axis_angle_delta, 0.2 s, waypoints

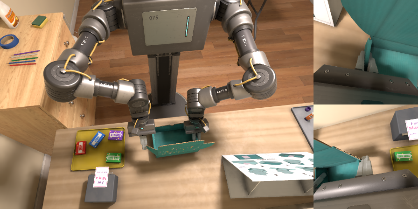R 549 -153 985, 58 2 -81, 4 -100 0, 0. L 518 100 876, 54 3 -84, 4 -100 -1, 9. Base. Camera 793 -97 1775, -49 2 -87, 9 100 -3

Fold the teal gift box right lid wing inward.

right position: -1.5 3.3 -0.3; rotation: 0.14 0.82 0.56 0.4
left position: 0.0 -0.3 0.0; rotation: -0.59 -0.10 -0.80 1.1; gripper: 0.0
base: 0.0 0.0 0.0
